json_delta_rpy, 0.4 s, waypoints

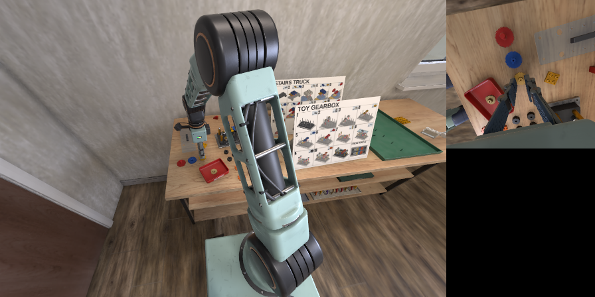R 489 164 38, 0 0 -100, 99 12 0, 22. Base. Head -8 48. Camera -2 124 605, 66 -9 -74, -14 -99 0

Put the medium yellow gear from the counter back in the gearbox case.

{"arm": {"position": {"x": 1.0, "y": -0.2, "z": -10.9}, "rotation": {"roll": 0.1, "pitch": -0.1, "yaw": 0.0}}, "head": {"pan": 0.2, "tilt": -0.1}}
